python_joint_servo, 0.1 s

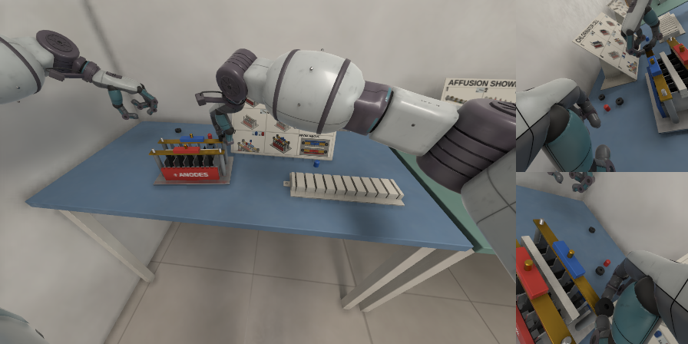R joints 127 3 -84 87 69 -66 37, 710 339 109, 0 0 -100, 63 78 0, 12, tips 24 35 133, 27 79 135, 9 56 78. L joints 4 98 34 76 135 -68 -61, 689 672 153, 11 -10 -99, -70 70 -14, 18, tips 25 -32 134, 25 -85 135, 9 -55 92. Torso joints 282. Camera 256 31 420, 71 28 -65, 37 -93 0
right.servo_j([2.219, 0.046, -1.461, 1.523, 1.213, -1.146, 0.644])
right.gripper.move(0.012)
right.move_thumb(0.024, 0.035, 0.133)
right.move_index(0.027, 0.079, 0.135)
right.move_middle(0.009, 0.056, 0.078)
left.servo_j([0.072, 1.716, 0.587, 1.324, 2.353, -1.183, -1.070])
left.gripper.move(0.018)
left.move_thumb(0.025, -0.032, 0.134)
left.move_index(0.025, -0.085, 0.135)
left.move_middle(0.009, -0.055, 0.092)
torso.move(0.282)

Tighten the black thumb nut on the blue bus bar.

right.servo_j([2.226, 0.038, -1.474, 1.538, 1.155, -1.186, 0.779])
right.gripper.move(0.000)
right.move_thumb(0.024, 0.039, 0.131)
right.move_index(0.028, 0.072, 0.133)
left.servo_j([0.070, 1.717, 0.587, 1.323, 2.355, -1.182, -1.072])
left.move_index(0.025, -0.086, 0.135)
left.move_middle(0.009, -0.055, 0.093)
